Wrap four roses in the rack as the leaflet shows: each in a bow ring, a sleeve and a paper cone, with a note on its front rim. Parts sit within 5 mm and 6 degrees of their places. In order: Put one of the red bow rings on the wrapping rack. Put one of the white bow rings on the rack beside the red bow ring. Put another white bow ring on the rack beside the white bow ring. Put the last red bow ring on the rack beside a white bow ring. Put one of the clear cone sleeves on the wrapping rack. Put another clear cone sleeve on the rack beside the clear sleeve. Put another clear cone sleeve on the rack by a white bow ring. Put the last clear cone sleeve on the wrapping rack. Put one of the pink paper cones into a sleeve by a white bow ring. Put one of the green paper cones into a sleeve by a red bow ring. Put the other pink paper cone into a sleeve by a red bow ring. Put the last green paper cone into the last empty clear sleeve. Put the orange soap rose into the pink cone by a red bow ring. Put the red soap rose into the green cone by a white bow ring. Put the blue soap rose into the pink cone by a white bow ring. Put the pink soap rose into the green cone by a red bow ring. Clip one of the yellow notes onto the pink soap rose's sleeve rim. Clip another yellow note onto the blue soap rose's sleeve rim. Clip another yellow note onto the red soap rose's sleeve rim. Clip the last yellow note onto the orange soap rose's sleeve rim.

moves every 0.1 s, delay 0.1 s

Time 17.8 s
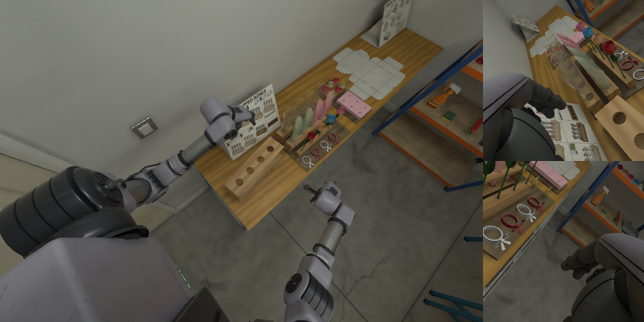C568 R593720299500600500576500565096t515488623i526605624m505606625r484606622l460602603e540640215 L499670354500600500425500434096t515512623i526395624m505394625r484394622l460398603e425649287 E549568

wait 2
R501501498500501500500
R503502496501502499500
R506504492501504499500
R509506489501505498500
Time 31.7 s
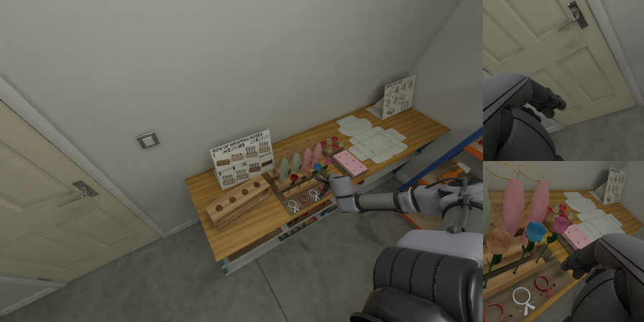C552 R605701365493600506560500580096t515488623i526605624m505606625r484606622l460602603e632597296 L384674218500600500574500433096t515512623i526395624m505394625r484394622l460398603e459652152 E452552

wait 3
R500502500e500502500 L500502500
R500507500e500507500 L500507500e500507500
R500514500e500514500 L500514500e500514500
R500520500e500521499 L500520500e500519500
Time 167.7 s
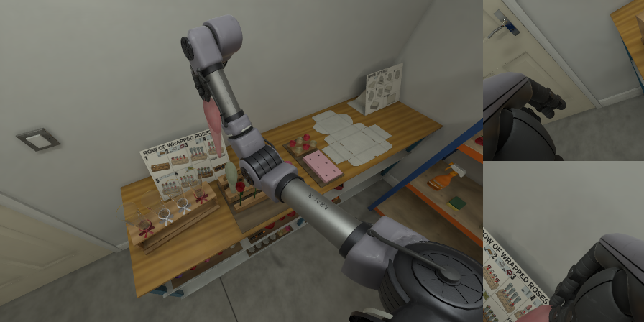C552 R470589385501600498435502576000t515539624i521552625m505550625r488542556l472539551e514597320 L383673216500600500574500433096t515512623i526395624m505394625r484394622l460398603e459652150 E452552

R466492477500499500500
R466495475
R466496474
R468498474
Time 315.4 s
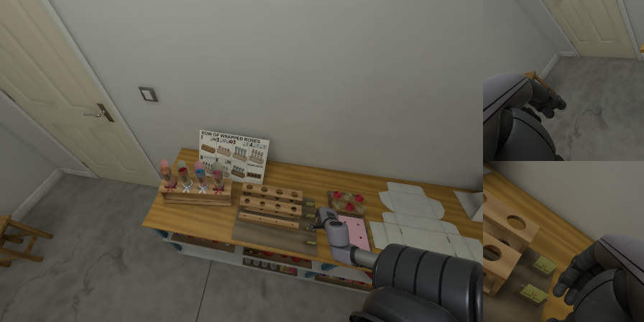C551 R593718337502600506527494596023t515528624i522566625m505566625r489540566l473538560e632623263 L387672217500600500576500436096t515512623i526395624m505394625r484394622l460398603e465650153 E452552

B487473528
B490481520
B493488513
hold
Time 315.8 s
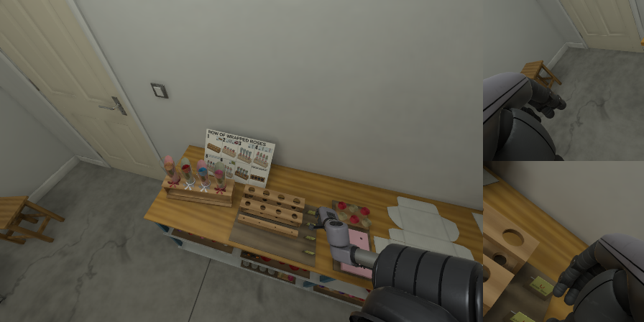C551 R592718333502600506529494595023t515528624i522566625m505566625r489540566l473538560e629623258 L383672219500600500575500434096t515512623i526395624m505394625r484394622l460398603e459650153 E452552

hold
hold
hold
hold
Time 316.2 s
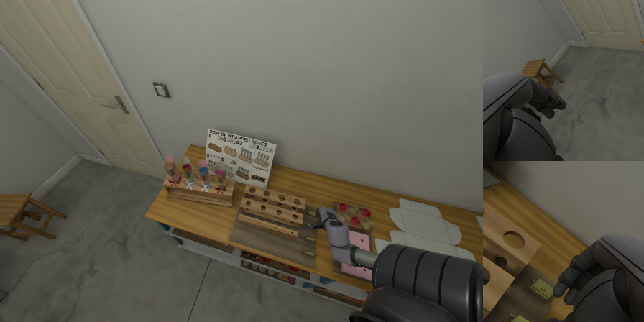C552 R592719330501600506530494595023t515528624i522566625m505566625r489540566l473538560e628623255 L381672218500600500574500433096t515512623i526395624m505394625r484394622l460398603e457650152 E452552

R500503501
R500508501
R501512502
R502516503
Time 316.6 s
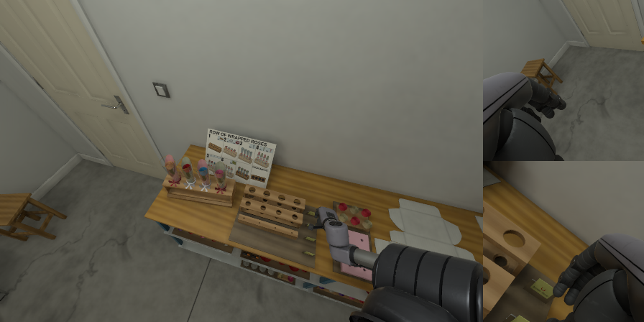C552 R592720331502600506530494595023t515528624i522566625m505566625r489540566l473538560e627625255 L381672218500600500574500433096t515512623i526395624m505394625r484394622l460398603e457650152 E452552

R502520504
R501522503
R501522502
R501520501
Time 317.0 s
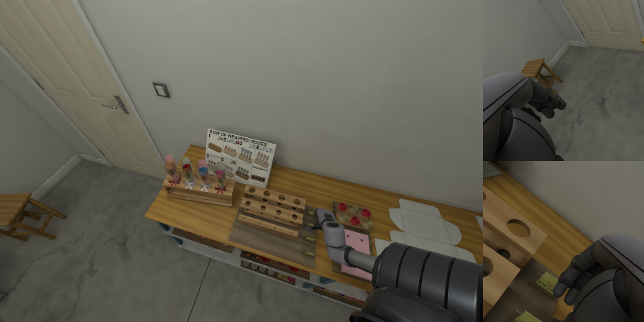C552 R592728332502600506530494595023t515528624i522566625m505566625r489540566l473538560e621631254 L381672218500600500574500433096t515512623i526395624m505394625r484394622l460398603e457650152 E452552

R500516501
R500514501
R500511500
R500508500
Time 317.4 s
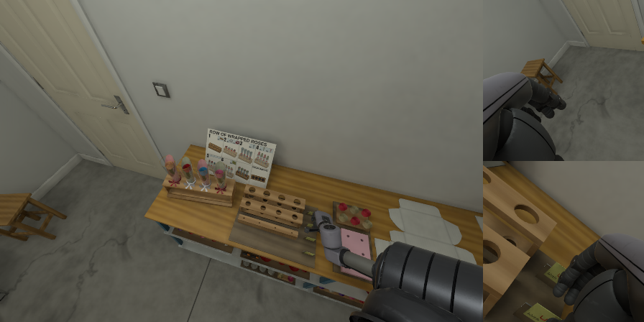C552 R593736332502600506530494595023t515528624i522566625m505566625r489540566l473538560e616636253 L381672218500600500574500433096t515512623i526395624m505394625r484394622l460398603e457650152 E452552

R500505500
hold
R500500500
hold
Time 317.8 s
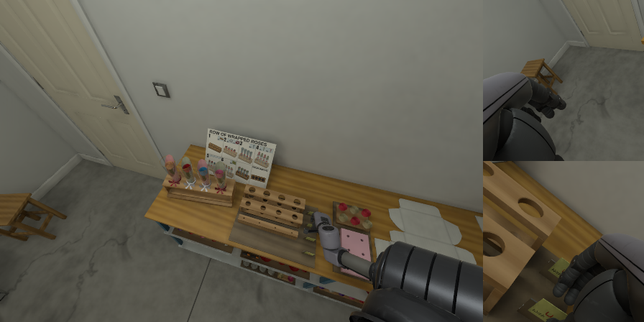C552 R593738332501600506530494595023t515528624i522566625m505566625r489540566l473538560e614637253 L381672218500600500574500433096t515512623i526395624m505394625r484394622l460398603e457650152 E452552

Ri500499500m500499500
Rt500504500i500495500m500496500
hold
Ri500495500m500496500
Rt500503500i500495500m500496500
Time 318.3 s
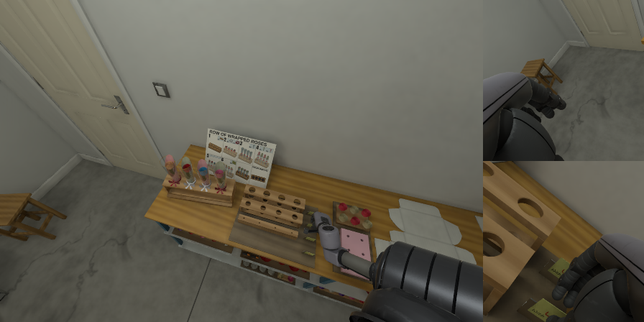C552 R593738332502600506530494595016t515531624i522561625m505562625r489540566l473538560e614637253 L381672218500600500574500433096t515512623i526395624m505394625r484394622l460398603e457650152 E452552

Ri500495500m500496500
Rt500503500i500495500m500496500
Rt500503500i500495500m500496500
Rt500503500i499495500m500496500
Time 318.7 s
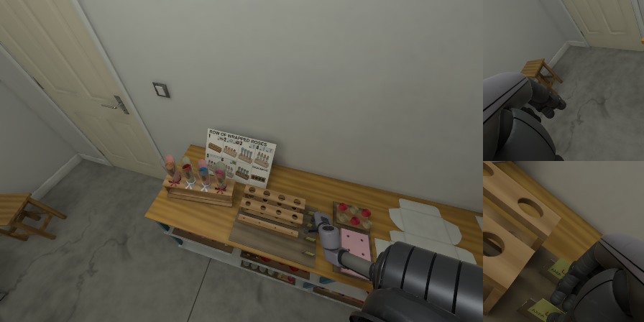C552 R593738332502600506530494595007t515534624i521555626m505557625r489540566l473538560e614637253 L381672218500600500574500433096t515512623i526395624m505394625r484394622l460398603e457650152 E452552

Rt499503500m500496500
Rt499503500m500495500
Rt500504500
Rt501500500i500498500m500500499
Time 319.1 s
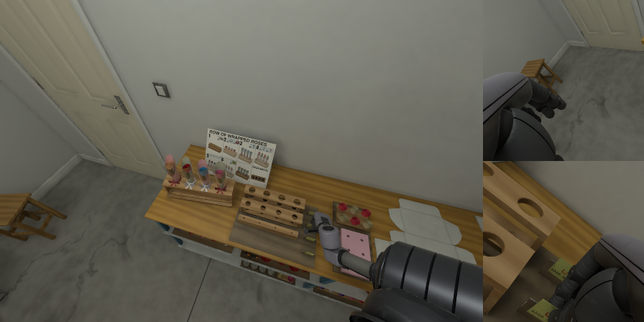C552 R593738332502600506530494595000t515537624i521552626m505552625r489540566l473538560e614637253 L381672218500600500574500433096t515512623i526395624m505394625r484394622l460398603e457650152 E452552

Rt501504499i500496499m500499499r500500499l500500499
Rt501508497i499494497m500497498r500500497l500500497
Ri500495498
Ri500495498m500496498r500500497l500500497
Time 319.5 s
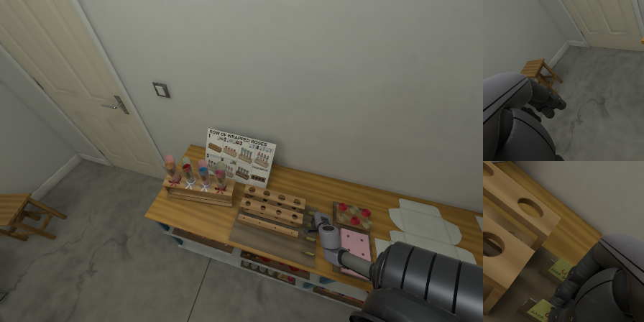C552 R593738332502600506530494595000t515538624i521550625m505551625r489540564l473538558e614637253 L381672218500600500574500433096t515512623i526395624m505394625r484394622l460398603e457650152 E452552

Rr500500497
Rt500507498m500497499r500500497l500500498
Rr500500497l500500498
hold
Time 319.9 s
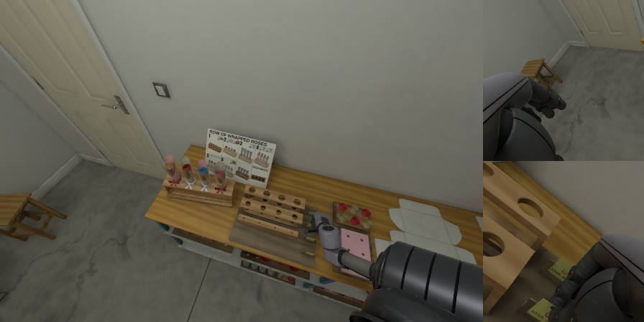C552 R593738332502600506530494595000t515538624i521550625m505551625r489540560l473538555e614637253 L381672218500600500574500433096t515512623i526395624m505394625r484394622l460398603e457650152 E452552

Rr500501497l500501498
hold
R500499500
R500497500r500501499l500501498
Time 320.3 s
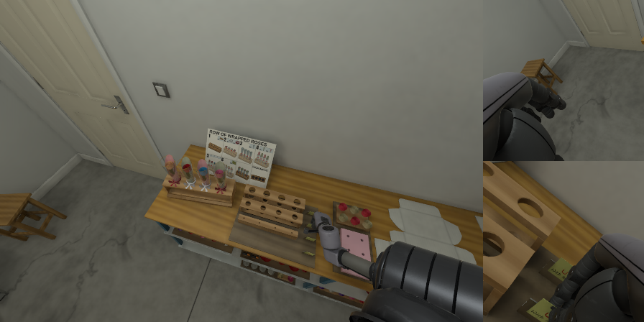C552 R593738332502600506530494595000t515538624i521550625m505551625r488541557l473538553e614637253 L381672218500600500574500433096t515512623i526395624m505394625r484394622l460398603e457650152 E452552

R500494500
R500491500
R501491500r500501499l500501499
R501491500
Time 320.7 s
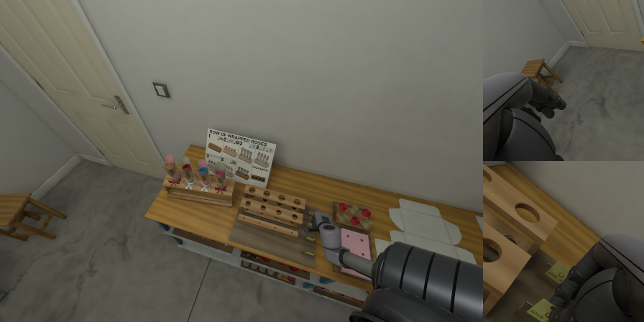C552 R593735332501600506530494595000t515538624i521550625m505551625r488542556l472539551e616636253 L381672218500600500574500433096t515512623i526395624m505394625r484394622l460398603e457650152 E452552

R500491500
R499489500
R498486499
R495482498
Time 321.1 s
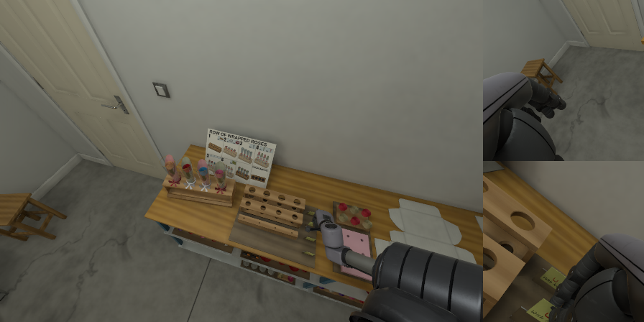C552 R592731332502600506530494595000t515538624i521550625m505551625r488543555l472540550e619633253 L381672218500600500574500433096t515512623i526395624m505394625r484394622l460398603e457650152 E452552

R492477496
R488472495501499500500
R485468494
R482466494
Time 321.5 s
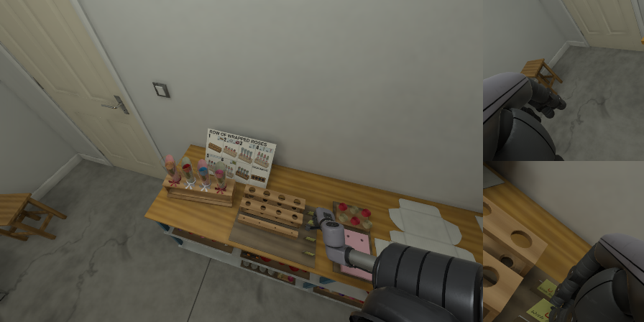C552 R589720331502600507530493595000t515538624i521550625m505551625r488543555l472540550e624628253 L381672218500600500574500433096t515512623i526395624m505394625r484394622l460398603e457650152 E452552

R479466496500499499500
R475468499
R470470502501499500500
R464472507501498500500
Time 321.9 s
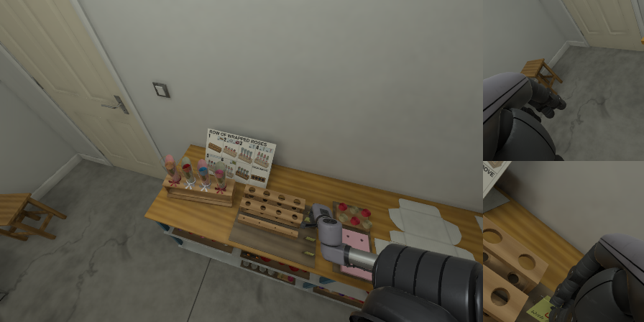C552 R579705329502600507529493596000t515538624i521550625m505551625r488543555l472540550e628623254 L381672218500600500574500433096t515512623i526395624m505394625r484394622l460398603e457650152 E452552

R461476510501498499500
R458479513
R457481514501499500500
R456480515501498500500
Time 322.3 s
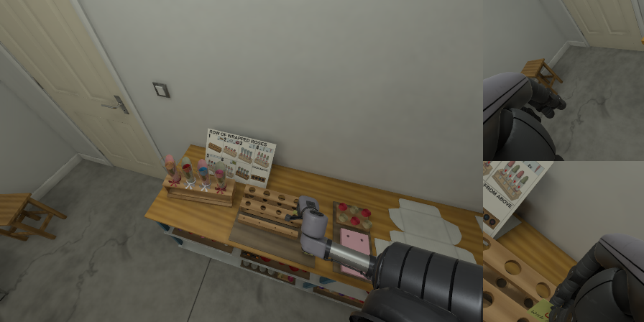C552 R562695334503600509527491596000t515538624i521550625m505551625r488543555l472540550e619633254 L381672218500600500574500433096t515512623i526395624m505394625r484394622l460398603e457650152 E452552

R457481514501498499500
R457482514502499499500
R455481515502499500500
R456481515501498500500
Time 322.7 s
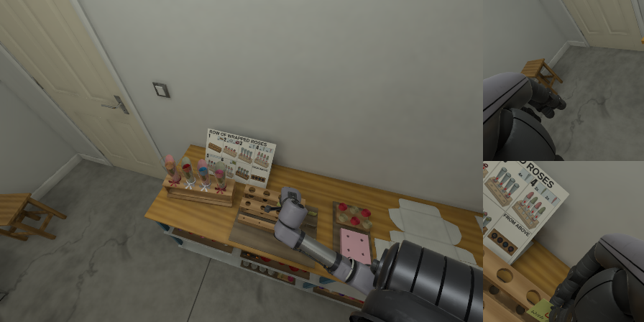C552 R543687340503599511524489596000t515538624i521550625m505551625r488543555l472540550e598648254 L381672218500600500574500433096t515512623i526395624m505394625r484394622l460398603e457650152 E452552

R456481515501498499500
R456482515
R455482515501499500500
R456482516501498500500
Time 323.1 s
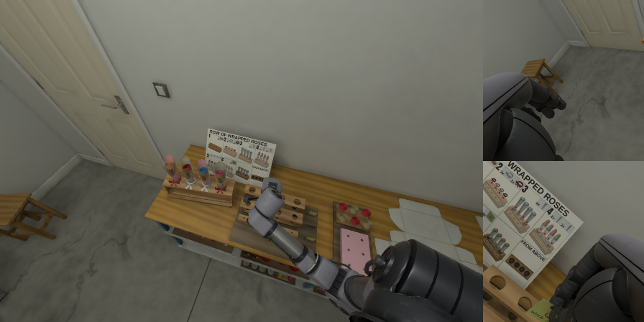C552 R524679347504599512522488597000t515538624i521550625m505551625r488543555l472540550e573656258 L381672218500600500574500433096t515512623i526395624m505394625r484394622l460398603e457651152 E452552

R457482515502498500500
R457482515
R458482514501499499500
R459485515501498499500
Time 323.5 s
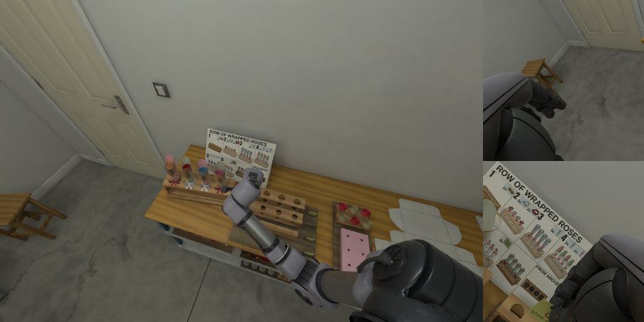C552 R503670354504599514520486597000t515538624i521550625m505551625r488543555l472540550e544655265 L381672218500600500574500433096t515512623i526395624m505394625r484394622l460398603e457650152 E452552

R462490515
R467495515501499500500m500496498
R469498516
R472501514501499500500
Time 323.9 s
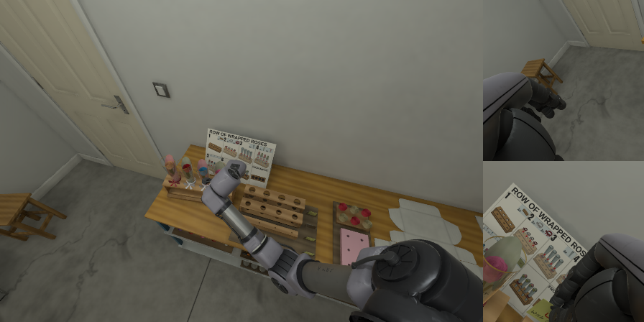C552 R490667360505599515518485597000t515538624i521550625m505551625r488543555l472540550e533651269 L381672218500600500574500433096t515512623i526395624m505394625r484394622l460398603e457650152 E452552

R474503514
R477505513
R480506512
R483505511501499501500
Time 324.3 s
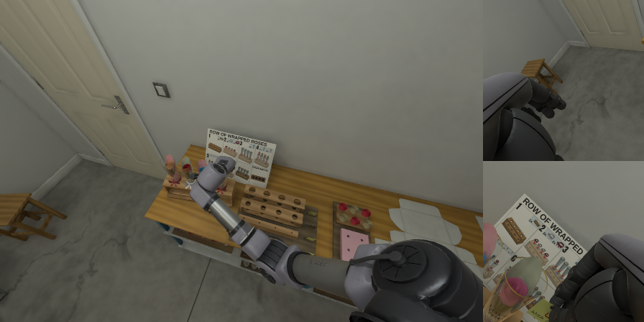C552 R478669367505599515517484597000t515538624i521550625m505550625r488543555l472540550e523646276 L381672218500600500574500433096t515512623i526395624m505394625r484394622l460398603e457650152 E452552

R484505511
R486504509
R490503506
R495502503
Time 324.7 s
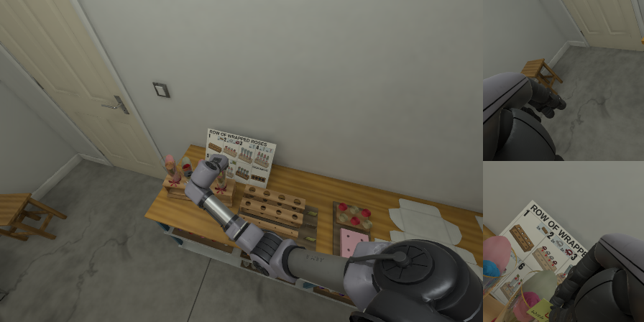C552 R473671371504599516517483597000t515538624i521550625m505550625r488543555l472540550e520643279 L381672218500600500574500433096t515512623i526395624m505394625r484394622l460398603e457650152 E452552

hold
hold
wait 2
R500501501
R499502502
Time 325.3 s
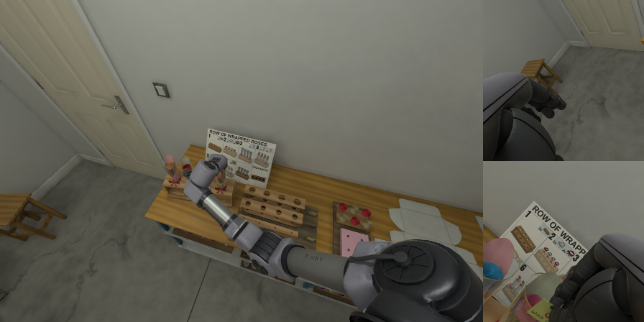C552 R472671371504599516516483597000t515538624i521550625m505550625r488543555l472540550e519643279 L381672218500600500574500433096t515512623i526395624m505394625r484394622l460398603e457650152 E452552

R499503502501500500500
R500503502
R501503502
R500503502
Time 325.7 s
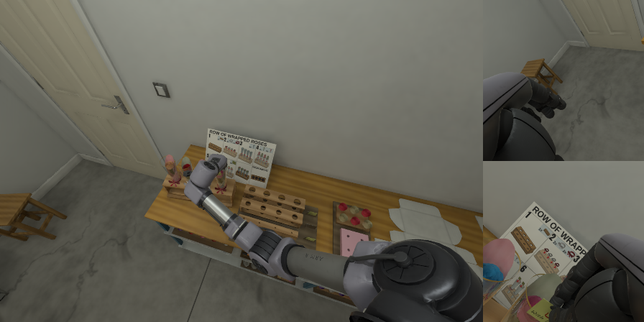C552 R472672372504598517516482597000t515538624i521550625m505550625r488543555l472540550e520642280 L381672218500600500574500433096t515512623i526395624m505394625r484394622l460398603e457650152 E452552

R500503502
R500503501
R500503501
R500503501
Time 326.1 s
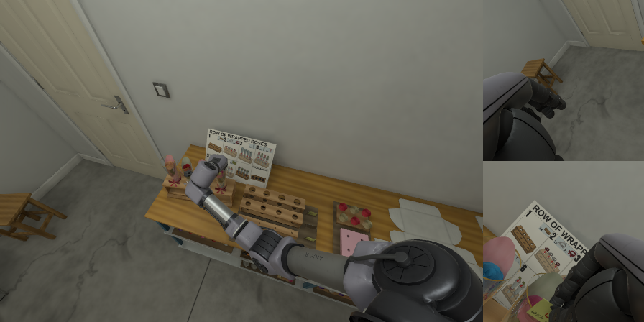C552 R472674373504598517516482597000t515538624i521550625m505550625r488543555l472540550e520642280 L381672218500600500574500433096t515512623i526395624m505394625r484394622l460398603e457650152 E452552

R500503501
R500503500
R500504500
R500504500
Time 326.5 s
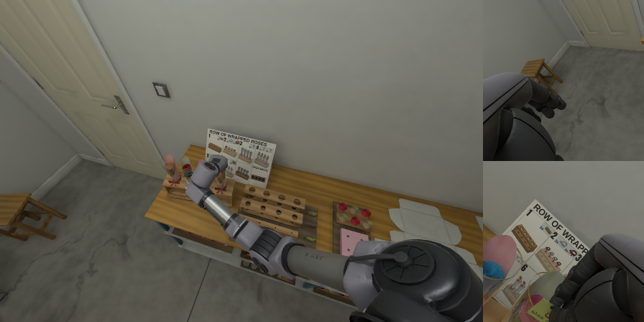C552 R472675373504598517516482597000t515538624i521550625m505550625r488543555l472540550e520642280 L381672218500600500574500433096t515512623i526395624m505394625r484394622l460398603e457650152 E452552

R500504500
R500504500
hold
hold
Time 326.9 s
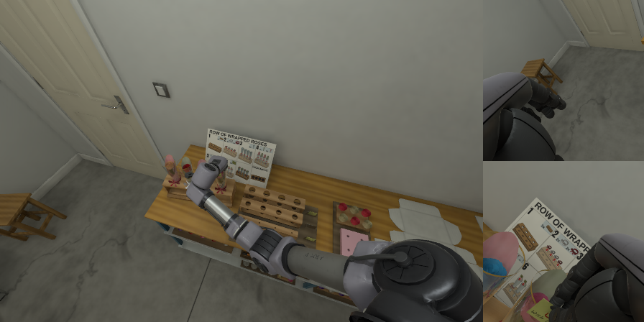C552 R472677373504598517516482597000t515538624i521550625m505550625r488543555l472540550e520643280 L381672218500600500574500433096t515512623i526395624m505394625r484394622l460398603e457650152 E452552

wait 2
R500501501
hold
R500501500t502508498i500496499
R500501500
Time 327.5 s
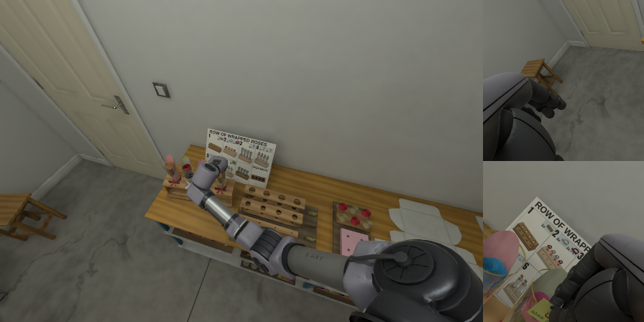C552 R472677373504598517516482597000t515538624i521550625m505550625r488543555l472540550e520642281 L381672218500600500574500433096t515512623i526395624m505394625r484394622l460398603e457650152 E452552

R500502500
hold
R501501500
R501501500
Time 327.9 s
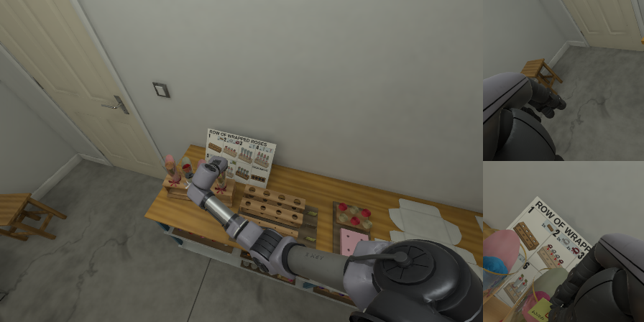C552 R472678373504598517516482597000t515538624i521551626m505550625r488543555l472540550e520642281 L381672218500600500574500433096t515512623i526395624m505394625r484394622l460398603e457650152 E452552

hold
R500500500
hold
hold
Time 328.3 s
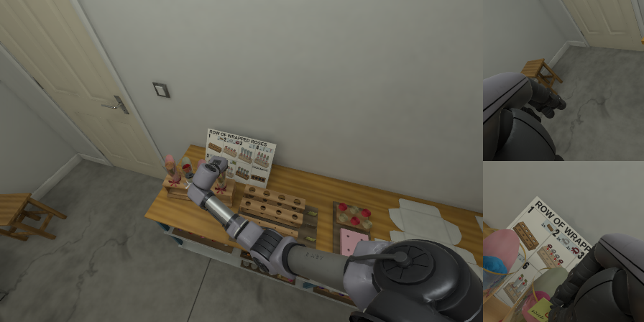C552 R472678373504598517516482597000t515538624i521551626m505550625r488543555l472540550e520643281 L381672218500600500574500433096t515512623i526395624m505394625r484394622l460398603e457650152 E452552

hold
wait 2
R499500500500499499500t500508497i500495498
R499500500500497499500
R500500500500497500500
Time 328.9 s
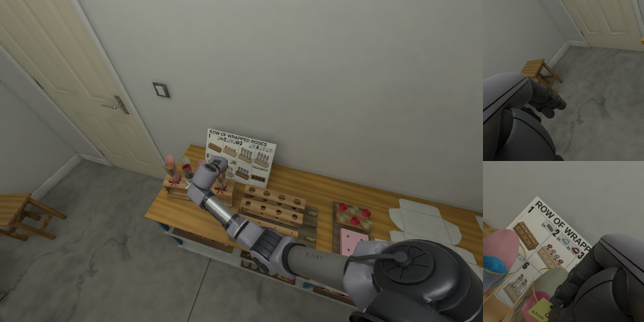C552 R472678373505598517516482597000t515538624i521551626m505550625r488543555l472540550e520642281 L381672218500600500574500433096t515512623i526395624m505394625r484394622l460398603e457650152 E452552

R501500500500497500500
R500500500
hold
hold
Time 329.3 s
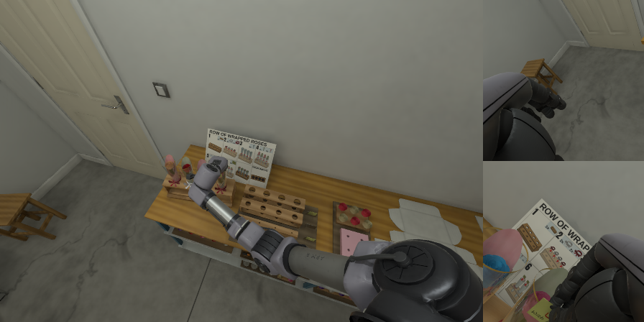C552 R472678373504598517512482598000t515538624i521551626m505550625r488543555l472540550e521643280 L381672218500600500574500433096t515512623i526395624m505394625r484394622l460398603e457650152 E452552

Rt500506498i500496499m500498499
Rt500502500i500499500m500499500
Rt500499500i500500499m500501500
Ri500501500
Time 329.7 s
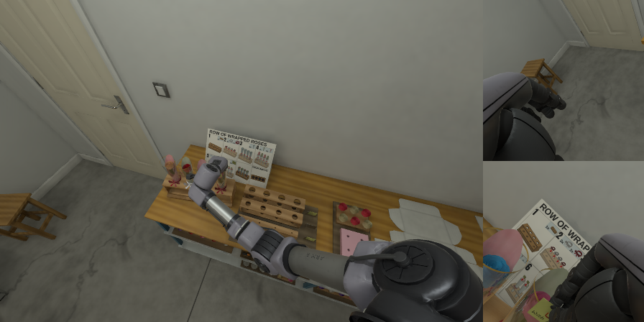C552 R472678373504598517512482598000t515538624i521551626m505551625r488543555l472540550e521643280 L381672218500600500574500433096t515512623i526395624m505394625r484394622l460398603e457650152 E452552

Ri500505501m500501500
Rt500500499i500504501m500501500
Rt500498500i501507501m500503500
Rt500493500i501510499m500508500r500499503l500499503
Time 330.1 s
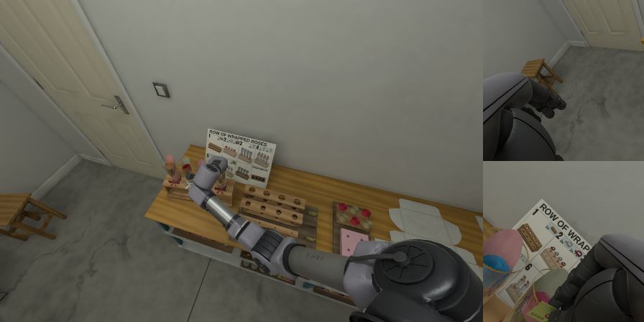C552 R472678373504598517512482598000t515536624i521550626m505552625r488543555l472540550e521643280 L381672218500600500574500433096t515512623i526395624m505394625r484394622l460398603e457650152 E452552

Rt501490500i502516499m500511500r500498506l500499504
Rt500493500i501509498m500509500r500498508l500499504
Rt500498500i501506500l500499505
Rt500502501r500500504l500499504
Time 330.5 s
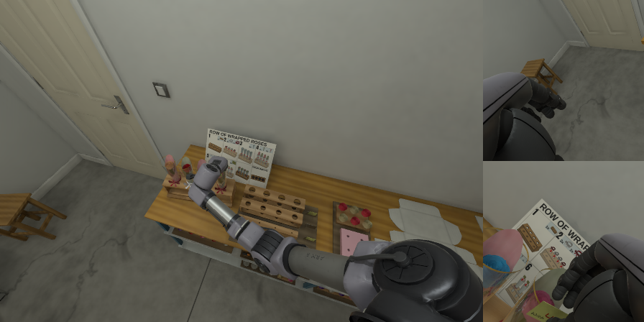C552 R472678373504598517512482598021t515527624i522563625m505563625r489540561l473539554e521643280 L381672218500600500574500433096t515512623i526395624m505394625r484394622l460398603e457650152 E452552

Rt500502500l500499504
hold
Rr500500501
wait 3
R500500500500501500500t500503500i500498500m500497500
R500500500500502500500t500504500i500496500m500496500
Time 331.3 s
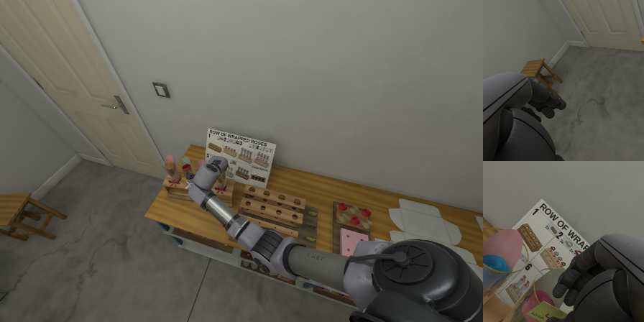C552 R472678373504598517512482598021t515529624i522564625m505564625r489540566l473538560e521643280 L381672218500600500574500433096t515512623i526395624m505394625r484394622l460398603e457650152 E452552

R500500500500502500500t500504500m500496500
R500500500500503500500t500504500i500496500m500496500
R499500500500503500500t500504500i500496500m500496500
R499500500500503500500i500496500m500496500
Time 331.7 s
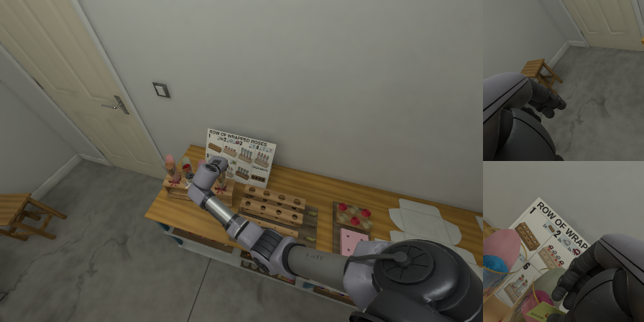C552 R472678373505598517516482597010t515534624i522560625m505559625r489540566l473538560e520642281 L381672218500600500574500433096t515512623i526395624m505394625r484394622l460398603e457650152 E452552

Rt500504500i500496500m500496500
Rt500504500i500496500m500496500
Rt500504500i500495500m500495500
Rt500504500i500495500
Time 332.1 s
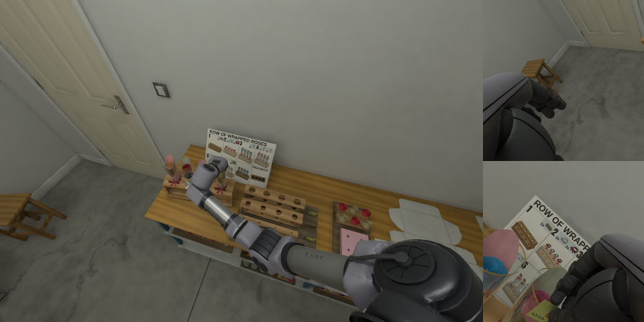C552 R472678373505598517518482597002t515538624i521555625m505554625r489540566l473538560e520642281 L381672218500600500574500433096t515512623i526395624m505394625r484394622l460398603e457650152 E452552

Rt500501500i500499500m500500499
Rt500503499i500500499m500500499r500500499l500500499
Rr500500498l500500498
Rt500504499i500498500m500497500r500500497l500500498
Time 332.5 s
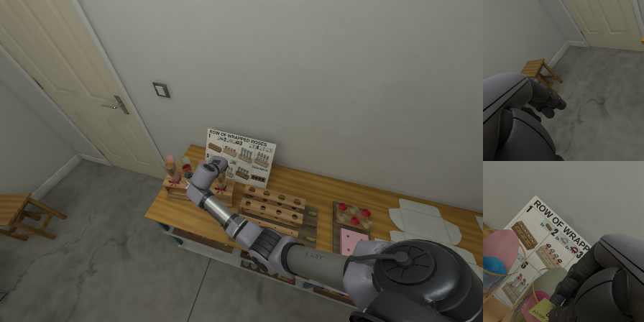C552 R472678373505598517518482597000t515539625i521553625m505553625r489540566l473538559e520642281 L381672218500600500574500433096t515512623i526395624m505394625r484394622l460398603e457650152 E452552

Ri500497500l500500498
hold
hold
hold
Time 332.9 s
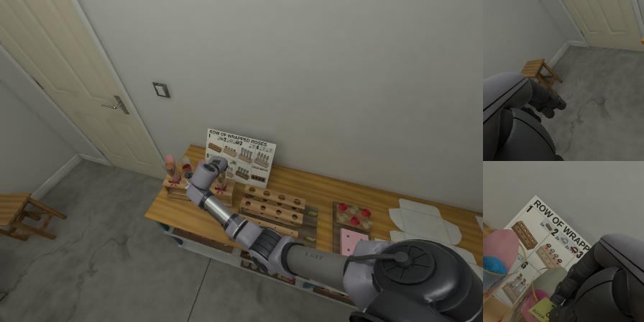C552 R472678373505598517518482597000t515539625i521553626m505552626r489540563l473538557e520642281 L381672218500600500574500433096t515512623i526395624m505394625r484394622l460398603e457650152 E452552

hold
hold
hold
hold
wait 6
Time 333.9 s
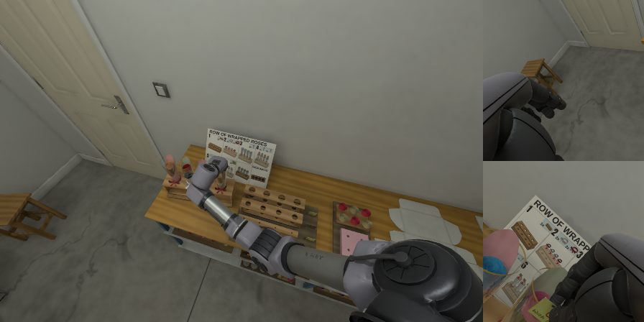C552 R472678373505598517518482597000t515539625i521553626m505552626r489540563l473538557e520642281 L381672218500600500574500433096t515512623i526395624m505394625r484394622l460398603e457650152 E452552

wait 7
Rt502504499m500499499r500500499
hold
hold
hold
